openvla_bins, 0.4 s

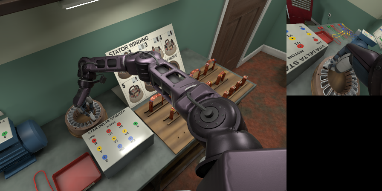R -232 76 706, 22 78 59, -62 58 -54, 2, tips 13 28 104, 14 47 106, 6 37 57, -8 35 51, -18 34 46. Base. Camera 674, -4 -67 -74

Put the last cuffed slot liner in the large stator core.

128 131 131 128 127 129 1 127 127 128 128 127 127 128 128 128 128 128 128 128 128 128 128 128 128
